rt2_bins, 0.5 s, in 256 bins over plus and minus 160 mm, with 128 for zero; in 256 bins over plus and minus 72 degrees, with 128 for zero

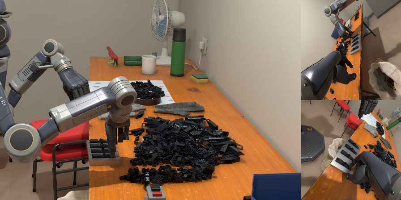R 489 -172 793, 0 -10 -99, -5 99 -10, 9, tips 15 30 125, 15 64 126, 6 43 74, -10 40 66, -22 39 60. L 379 129 843, 26 -1 -97, -46 88 -14, 9, tips 15 -30 125, 15 -64 126, 6 -44 74, -10 -40 66, -21 -39 60. Base. Camera 413 -1566 1377, 13 95 -28, 99 -12 4

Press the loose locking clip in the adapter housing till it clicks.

0 127 129 121 128 128 128 232 128 128 128 128 128 128 128 128 128 128 128 128 128 128 128 128 128 128 128 128 128 230 128 128 128 128 128 128 128 128 128 128 128 128 128 128 128 128 128 128
